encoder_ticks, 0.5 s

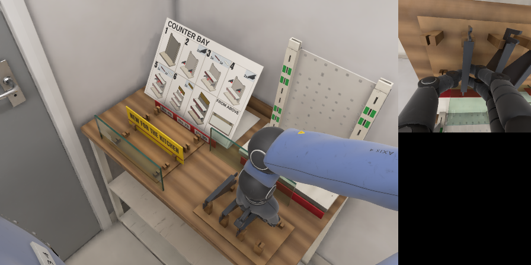R joints 97 34 -122 128 -61 -29 91, 618 -128 67, 30 5 -95, 4 100 6, 0, tips 0 -10 176, 15 10 178, -15 10 177. Torso joints 679. Camera 152 -312 934, 50 43 -75, 65 -76 0
3153,2438,661,3503,1356,1715,3082,0,0,-10,176,15,10,178,-15,10,177,679

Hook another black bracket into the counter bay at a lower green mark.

3229,2434,695,3537,1309,1795,3134,0,0,9,166,15,-6,170,-15,-5,171,680
